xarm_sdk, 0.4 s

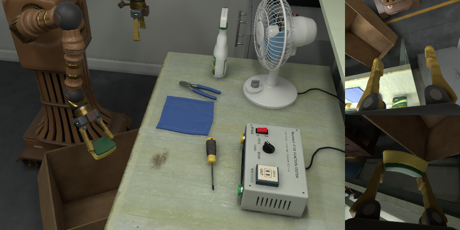R 387 -509 640, 54 -41 -74, 55 83 -5, 78. L 431 -7 843, 0 0 -100, 0 100 0, 100. Camera 835 -1444 1655, -13 74 -66, 98 17 0
right.set_servo_cartesian([386.6, -508.8, 640.0, -176.0, 42.4, 149.1])
right.set_gripper_position(659)
left.set_servo_cartesian([430.9, -7.4, 842.9, 180.0, 0.0, 180.0])
left.set_gripper_position(850)

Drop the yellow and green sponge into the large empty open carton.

right.set_servo_cartesian([377.6, -503.8, 529.5, -176.2, 40.5, 152.3])
right.set_gripper_position(654)
left.set_servo_cartesian([431.0, -7.4, 842.8, 179.9, 0.0, 180.0])
